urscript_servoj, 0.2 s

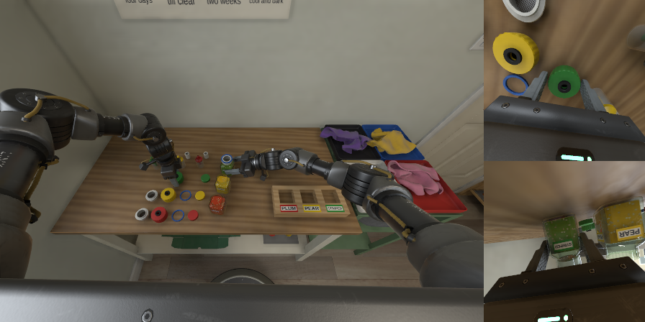R joints 55 15 -83 65 -23 15 47, 596 63 47, 17 88 -44, -98 19 0, 58. L joints 88 30 -127 83 -52 2 68, 549 302 18, 0 0 -100, 97 22 0, 63. Torso joints 792. Base. Camera 126 1 681, 62 1 -79, 2 -100 0
servoj([0.9557, 0.2705, -1.4461, 1.1281, -0.3995, 0.2647, 0.8131]) # right
rq_move(121) # right
servoj([1.5349, 0.5190, -2.2230, 1.4481, -0.9004, 0.0414, 1.1817]) # left
rq_move(108) # left
set_torso([0.792])
set_base([0.000, 0.000, 0.0000])

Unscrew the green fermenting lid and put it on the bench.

servoj([0.9548, 0.2702, -1.4462, 1.1274, -0.3977, 0.2655, 0.8113]) # right
rq_move(151) # right
servoj([1.5352, 0.5191, -2.2223, 1.4482, -0.9006, 0.0406, 1.1833]) # left
rq_move(101) # left
